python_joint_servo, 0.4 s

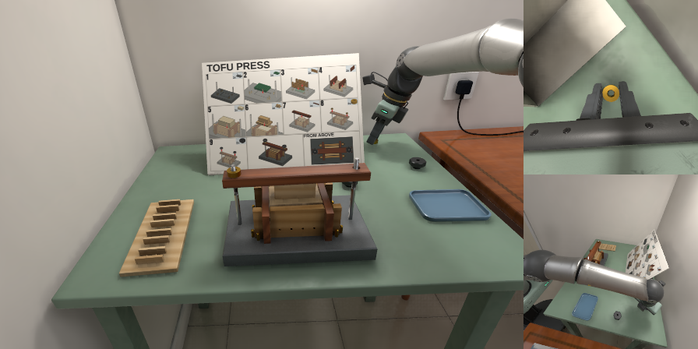R joints 6 60 16 47 0 63 -53, 784 61 794, 19 25 -95, 81 -59 0, 23. Torso joints 356. Base. Camera -19 381 1156, 87 2 -50, -1 -100 -6
arm.servo_j([0.104, 1.049, 0.288, 0.812, 0.004, 1.102, -0.920])
arm.gripper.move(0.023)
torso.move(0.356)
base.move(0.000, 0.000, 0.000)

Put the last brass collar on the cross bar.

arm.servo_j([0.113, 1.024, 0.290, 0.846, 0.007, 1.093, -0.922])
arm.gripper.move(0.017)
